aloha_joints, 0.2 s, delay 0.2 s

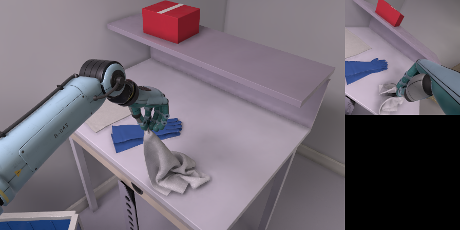R joints -61 -38 2 119 -9 56 15, 409 263 261, 4 6 -100, 66 75 7, 0, tips 18 47 149, 25 63 150, 4 59 150, -15 57 145, -33 60 130. Camera 457 -380 788, 3 79 -61, 100 -4 0
[-1.062, -0.663, 0.042, 2.079, -0.163, 0.984, 0.259, 0.00, 0.018, 0.047, 0.149, 0.025, 0.063, 0.150, 0.004, 0.059, 0.150, -0.015, 0.057, 0.145, -0.033, 0.060, 0.130]

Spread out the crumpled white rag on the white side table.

[-0.692, -0.592, -0.048, 1.856, 0.091, 1.224, -0.129, 0.00, 0.019, 0.065, 0.143, 0.024, 0.053, 0.147, 0.005, 0.053, 0.147, -0.015, 0.057, 0.145, -0.033, 0.060, 0.130]
